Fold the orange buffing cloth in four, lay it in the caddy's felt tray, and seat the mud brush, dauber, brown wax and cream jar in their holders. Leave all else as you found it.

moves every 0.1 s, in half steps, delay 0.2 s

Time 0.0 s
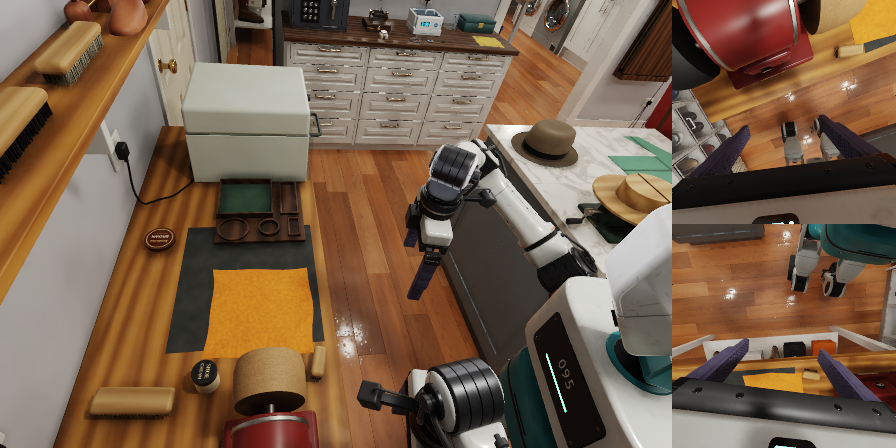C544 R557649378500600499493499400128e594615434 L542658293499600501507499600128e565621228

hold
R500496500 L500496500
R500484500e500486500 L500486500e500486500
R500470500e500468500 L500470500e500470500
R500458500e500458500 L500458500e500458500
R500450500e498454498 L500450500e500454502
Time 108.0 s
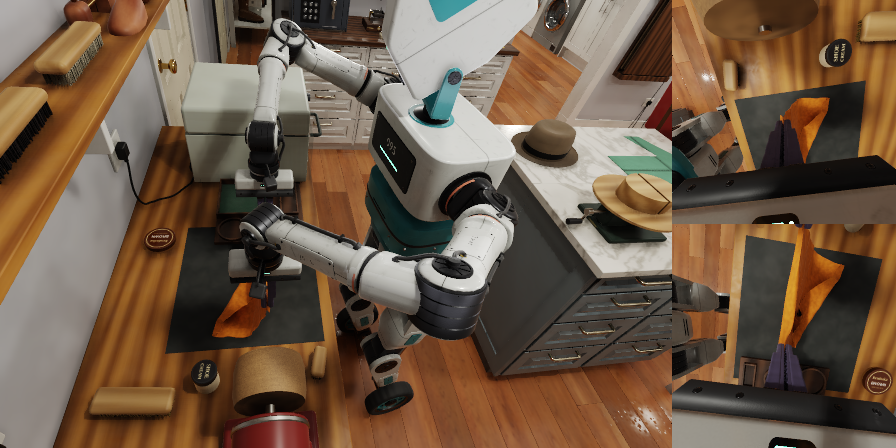C544 R473671420501599489401499485002e478583500 L479671368499600509401500485003e544589324

R470424501 L470418501e487468525
R472424501 L474422501e487466527
R476430504 L478434502
R480442502 L480448502
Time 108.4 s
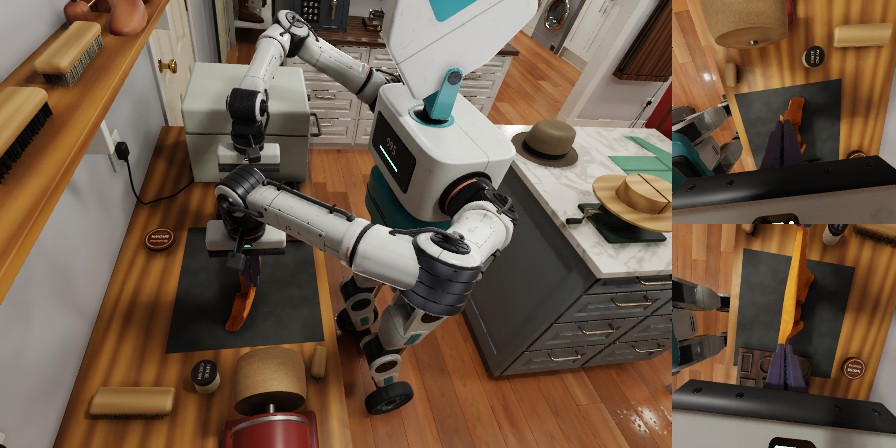C544 R466654421501599490401499485002e480578501 L472653368498600509401500485003e541583329

R486456501 L484462500
R492470501 L490474501
R496484502 L496486502
hold
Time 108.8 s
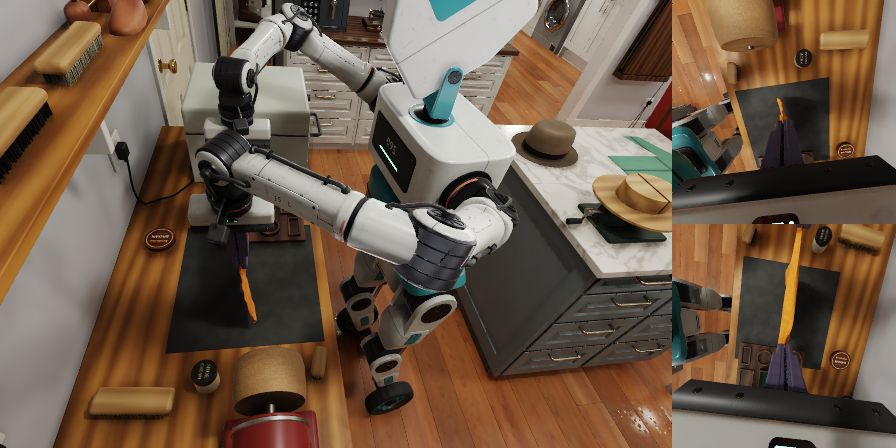C544 R462643421501599490401499485002e481576500 L469643369499600508401500485003e539580332

hold
hold
hold
hold
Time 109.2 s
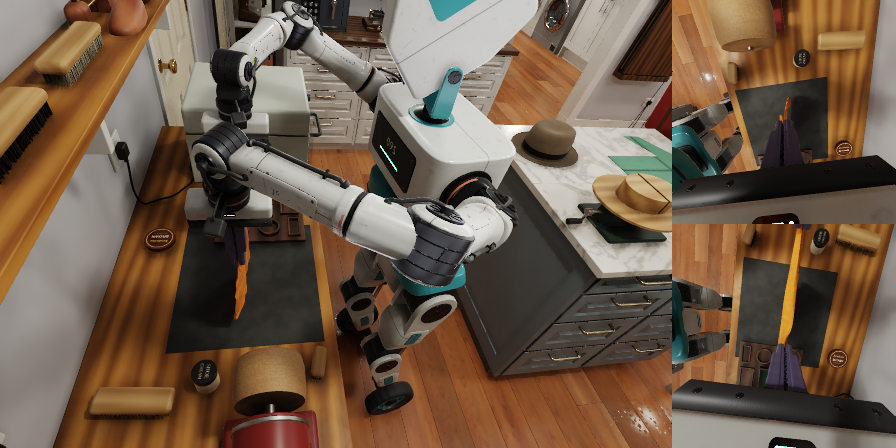C544 R462641421501599490401499485002e481576500 L468641369499600508401500485003e538580333

hold
hold
hold
hold
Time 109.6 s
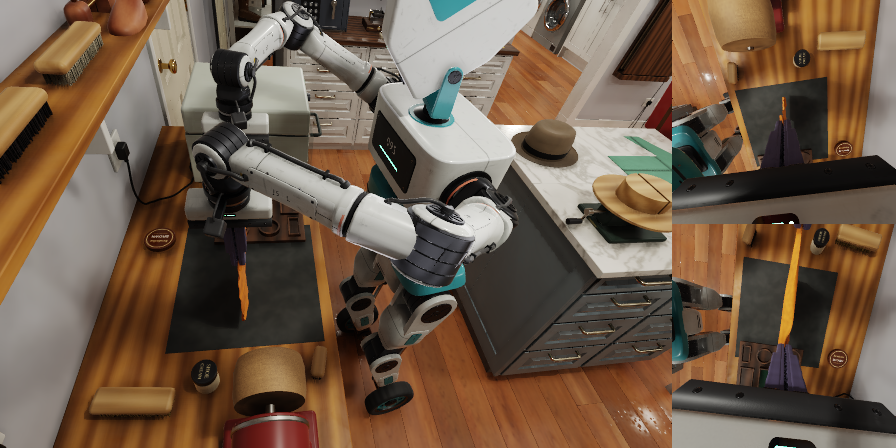C544 R462641421501599490401499485002e481576500 L468641369498600508401500485003e538580333

hold
hold
hold
R500500500
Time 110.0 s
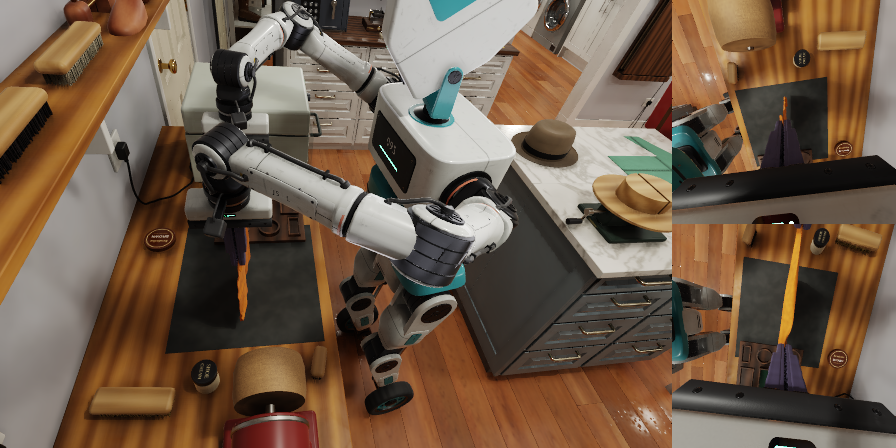C544 R462641421501599490401499485002e481576500 L468641369498600508401500485003e538580333

hold
hold
hold
hold
